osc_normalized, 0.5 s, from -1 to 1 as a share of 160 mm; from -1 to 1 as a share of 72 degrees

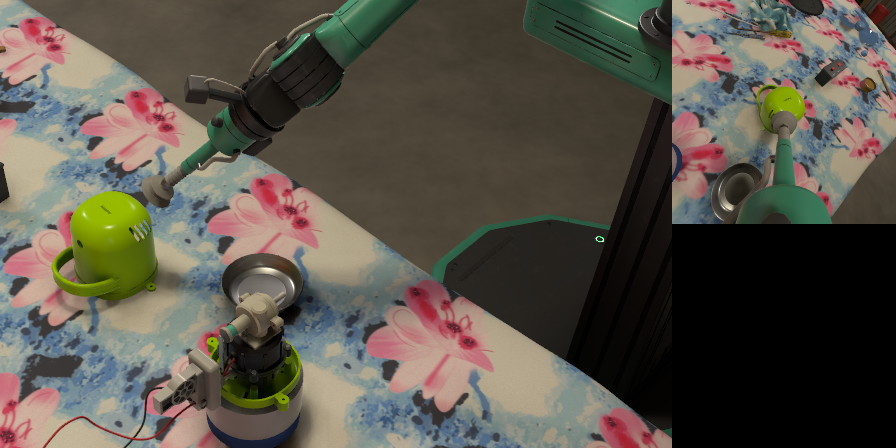R 350 631 149, 52 42 -74, 83 -45 33, 40. Camera -414 1194 976, 47 -56 -68, -73 -68 6

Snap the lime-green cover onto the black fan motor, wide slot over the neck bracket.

[0.005, -0.001, -0.078, 0.000, 0.000, 0.000, -1.00]
